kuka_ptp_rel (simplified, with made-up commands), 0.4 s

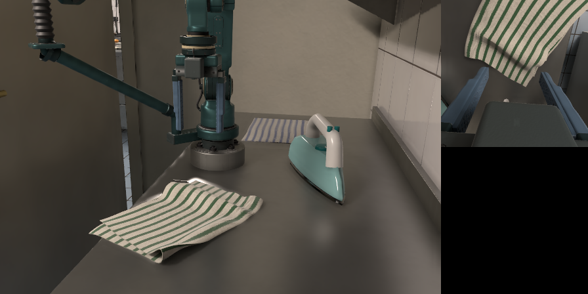R joints 32 11 92 0 77 14, 198 -170 171, 0 0 -100, -72 -69 0, 71. Camera 867 -557 379, -80 52 -31, 55 84 0

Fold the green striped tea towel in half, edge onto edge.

PTP_REL {A1 -1.41, A2 8.74, A3 -4.57, A4 -0.08, A5 -4.31, A6 -13.41}
GRIP(74.0)
